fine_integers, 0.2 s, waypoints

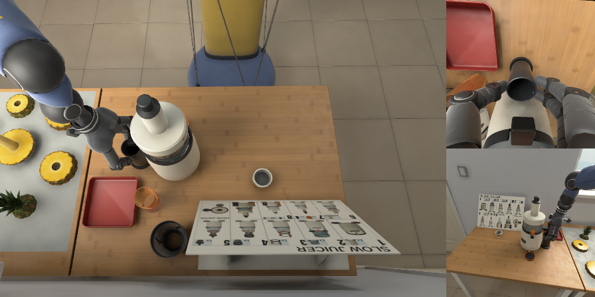R 766 -297 106, -2 19 -98, -100 0 2, 49, tips 0 -36 176, 15 35 177, -15 36 178. Base. Camera 1046 -14 855, -35 -2 -94, -1 100 -2
76565,-29658,10600,-21214,21321,2278,4902,0,-3600,17593,1517,3525,17748,-1517,3579,17774,0,0,0

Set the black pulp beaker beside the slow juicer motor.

76498,-29605,10345,-21214,21308,2261,3414,0,-2297,17281,1517,2481,17544,-1517,2495,17571,-3,-5,2
